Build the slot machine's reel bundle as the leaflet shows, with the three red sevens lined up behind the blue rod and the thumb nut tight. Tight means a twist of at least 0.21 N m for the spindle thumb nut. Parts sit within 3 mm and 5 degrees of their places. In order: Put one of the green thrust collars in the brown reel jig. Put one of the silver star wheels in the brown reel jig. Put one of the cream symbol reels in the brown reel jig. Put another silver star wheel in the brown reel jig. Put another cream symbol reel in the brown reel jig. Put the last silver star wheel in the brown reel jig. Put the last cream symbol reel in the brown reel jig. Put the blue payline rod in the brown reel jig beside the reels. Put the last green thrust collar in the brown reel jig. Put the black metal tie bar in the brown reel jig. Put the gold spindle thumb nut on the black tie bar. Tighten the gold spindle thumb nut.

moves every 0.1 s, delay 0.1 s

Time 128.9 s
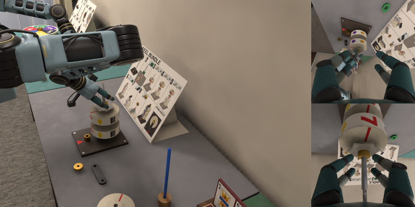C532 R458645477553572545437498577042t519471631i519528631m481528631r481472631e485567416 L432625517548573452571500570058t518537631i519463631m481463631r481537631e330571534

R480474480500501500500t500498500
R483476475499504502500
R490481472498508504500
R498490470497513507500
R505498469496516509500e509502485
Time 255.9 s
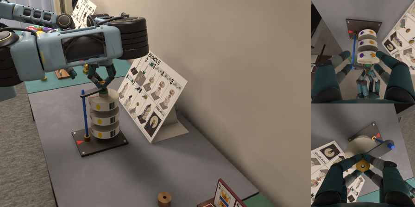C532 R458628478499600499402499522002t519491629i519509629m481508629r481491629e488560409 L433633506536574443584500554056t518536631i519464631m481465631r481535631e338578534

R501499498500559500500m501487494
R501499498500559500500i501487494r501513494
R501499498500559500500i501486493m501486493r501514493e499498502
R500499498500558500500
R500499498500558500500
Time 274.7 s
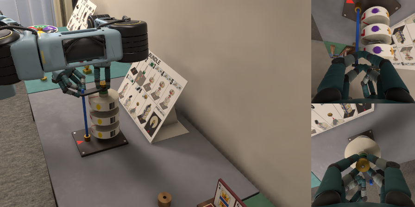C532 R459629478501600499515499401013t519485631i519515631m481514631r481485631e489561408 L437638478568558456554500584000t519502630i519493631m481495631r481505631e332585531

Rt500512495i500481492m500481491r500519492
Rt500516493i500477489m500476488r500524489
Rt500508497i500488495m500485493r500515494
Rt499504498
hold
hold
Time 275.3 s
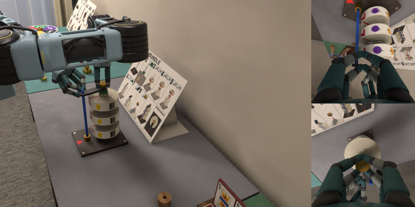C532 R459629478500600499515499401000t519492628i519507628m481510630r481487630e489561408 L437638478568558456554500584000t519502630i519493631m481495631r481505631e332585531

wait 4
R499498500500510499500 L500499498
R499498500500521499500e499497502
R499498499500536500500
R499499499501548500500t499506498i500488494m500483492r500517492 L500500498
R499499499500555500500t499507496i500486492m500481490r500520490e499497501
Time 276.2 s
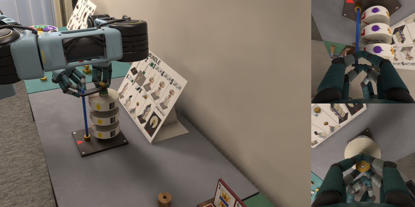C532 R459629478500600499471499404000t519492628i519507628m481510630r481488630e489561408 L437638478568558456554500584000t519502630i519493631m481495631r481505631e332584531

R499499500500558500500t499509496i500484491m500479489r500522489 L500499498
R499499500500559500500 L499499498
R500498500500559500500
R500498500500559500500
R500498500500559500500e499497502
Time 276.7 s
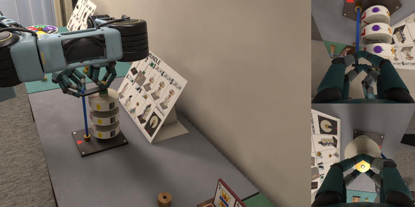C532 R459629478499600499412499453000t519493628i519507628m481510630r481489630e489561408 L437638477568558456554500584000t519502630i519493631m481495631r481505631e332586531

R500498500500559500500 L499499499
R500498500500559500500t499506496i500486492m500480489r500519490
R500499500500558500500 L500499499
R501499500499558500500e499498502
R501498500499559500500
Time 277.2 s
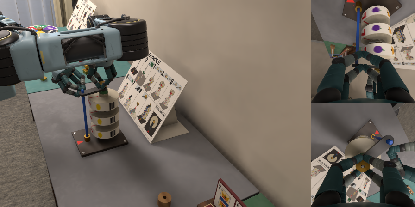C532 R458629478499600500407499538000t519493627i519507628m481510630r481489630e489560409 L437638477568558456554500584000t519502630i519493631m481495631r481505631e332585531

R501498500500559500500t499508497i500485492m500479489r500520489 L500499499
R501498500500559500500e499497501
R501499500500559500500
R501498499500559500500
R501498499500559500500
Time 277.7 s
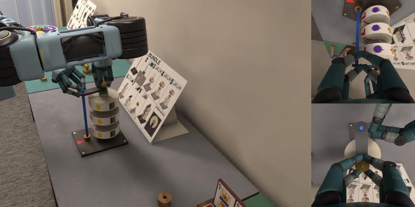C532 R458629479499600500471500596000t520493628i519507628m481508629r481489629e488560409 L437638478568558456554500584000t519502630i519493631m481495631r481505631e332585531

R501498498500559500500t499506496i500486492m500483490r500519490e500497500
R501498497500559500500t499506497i500487493m500484491r500518491 L500499497
R500498497500559500500
R500498497501559500500
R500498497501558500500e500497499
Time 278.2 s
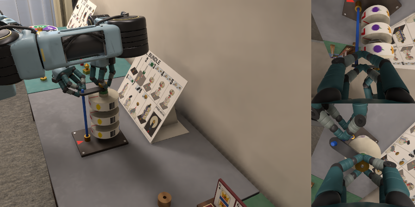C532 R459629479500600501556500583000t520493628i519507628m481508629r481489629e488559409 L438637478568558456554500584000t519502630i519493631m481495631r481505631e332585531

R500498497500558500500
R500498497500559500500
R499498498500559500500 L499498498
R499498498501559500500e500496500
R499498498500558500500
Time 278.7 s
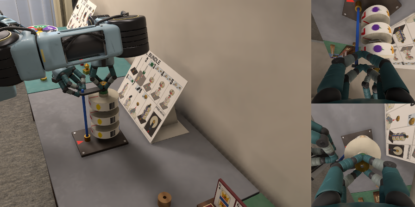C532 R460629479500600501599500510000t520493628i519507628m481508629r481489629e488558409 L438637477568558456554500584000t519502630i519493631m481495631r481505631e332585531

R499498498500558500500
R499499498500557500500 L499500499
R499498498500549500500e499497501
R499498499500538500500
R499498499500523499500
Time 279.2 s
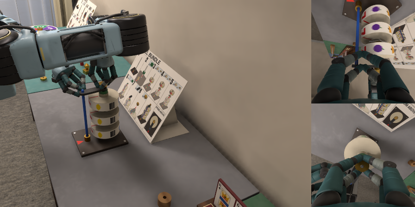C532 R460629478500600500578500438000t520494627i519507628m481508629r481489629e488557409 L437637477568558456554500584000t519502630i519493631m481495631r481505631e332585531

Rt499503498i500490495m500487493r500514493
Rt499504498i500488494m500485492r500516492
Rt499503498i500490495m500487493r500514493
Rt499502499i500492496m500489494r500513494
Rt499504499i500489495m500487493r500515493
Rt499502499i500492496m500489494r500513494
R499497500t499494502i500502500m500500499r500502499
R499496500t499484503i500514502m500513501r500490501
Rt499482504i500518503m500517502r500486502
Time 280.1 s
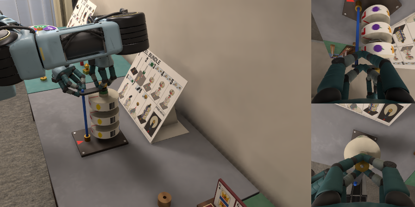C532 R460629478501600500572499431005t520489629i519510629m481511629r481487630e488557409 L437637477568558456554500584000t519502630i519493631m481495631r481505631e332585531

R499496499500494500500t499482502i500519502m500517501r500485501 L499499499
R500498499500483500500t499492501i500511501m500510501r500490501
R500499498500467500500t500498500i500504500m500504500r500496500 L500499499
R500500498500452500500t500501500 L500499499
R500500498500441501500i500499500r500501500e500502500
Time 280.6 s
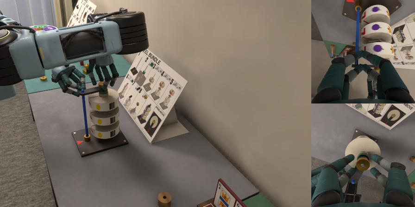C532 R460628478501600500587499451037t519474631i519526631m481526631r481474631e488557409 L437637478568558456554500584000t519502630i519493631m481495631r481505631e332585531

R500500499500436501500
R500499499500434500500 L499499499
R500499499500433500500e500502501
R500499499500433500500 L499499499
R500500499500433500500
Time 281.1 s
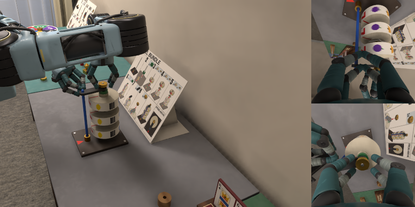C532 R459628479500600501585499552035t519474631i519526631m481526631r481475631e488558409 L437637478568558456554500584000t519502630i519493631m481495631r481505631e332584531

R499500499500433500500e500502500
R499500499500433500500
R499499500500433500500
R499499500500434500500e500501500
R499499499500434501500
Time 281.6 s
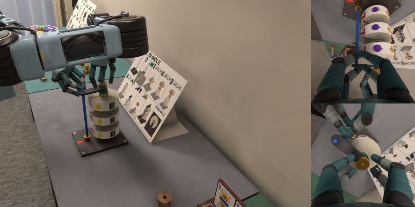C532 R459628479500600501511499599035t519474631i519526631m481526631r481475631e488559409 L437637478568558456554500584000t519502630i519493631m481495631r481505631e332585532

R499499499500433500500
R499499498500433500500e500501500
R499500499500433500500
R499500498500434500500
R499500498500434500500e500502501
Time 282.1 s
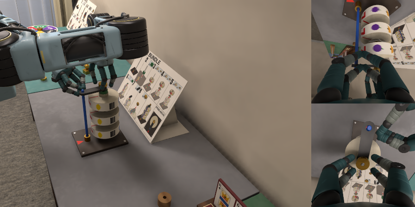C532 R459628479499600500417499555035t519474631i519526631m481526631r481475631e488560409 L437637478568558456554500584000t519502630i519493631m481495631r481505631e332585532

R500499498500433500500
R500499498500433500500
R500500498500433500500e500501500
R500500498500433500500
R500500498500433500500
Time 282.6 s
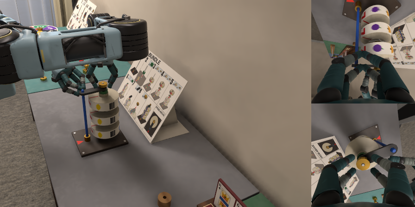C532 R459628478499600499409499459035t519474631i519526631m481526631r481475631e489560409 L437637478568558456554500584000t519502630i519493631m481495631r481505631e332584531

R499500498500434500500e500500500
R499500499501434500500
R500500499501433500500
R500500498501439500500
R500500498500449500500e500501500
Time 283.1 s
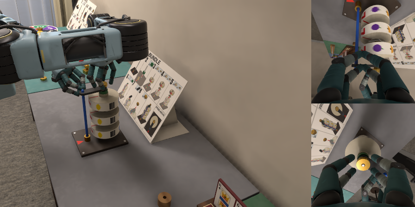C532 R459628478500600499475499403035t519474631i519526631m481526631r481475631e489561409 L437637478568558456554500584000t519502630i519493631m481495631r481505631e332584531

R500500499500465500500
R499500499500481500500
hold
hold
hold
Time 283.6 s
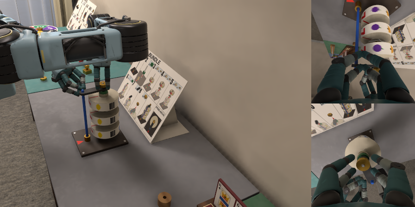C532 R459628478501600499515499401035t519474631i519526631m481526631r481475631e489561409 L437637478568558456554500584000t519502630i519493631m481495631r481505631e332584531

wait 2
R500500499t500506500i500495500m500495500r500506500
R500501499t500512500i500489500m500489500r500512500
Rt500512500i500489500m500489500r500512500
Rt500505500i500490500m500489500r500507500
Rt500505500i500495500m500496500r500505500
